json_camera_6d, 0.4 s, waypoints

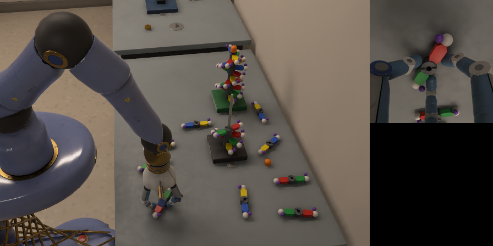R -66 217 1046, 0 73 69, -92 -27 29, 34, tips 0 -24 146, 22 13 147, -22 13 146. Base. Camera 1675, 0 -72 -69
{"arm": {"position": [-0.066, 0.217, 1.046], "rotation": [-0.393, 0.634, -0.666, -0.919, -0.269, 0.287], "gripper": 0.034, "thumb": [0.000, -0.024, 0.146], "index": [0.022, 0.013, 0.147], "middle": [-0.022, 0.013, 0.146]}, "base": [0.000, 0.000, 0.000]}

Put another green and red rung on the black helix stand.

{"arm": {"position": [-0.066, 0.217, 1.046], "rotation": [-0.393, 0.634, -0.666, -0.919, -0.269, 0.287], "gripper": 0.028, "thumb": [0.000, -0.024, 0.147], "index": [0.020, 0.012, 0.146], "middle": [-0.017, 0.009, 0.147]}, "base": [0.000, 0.000, 0.000]}
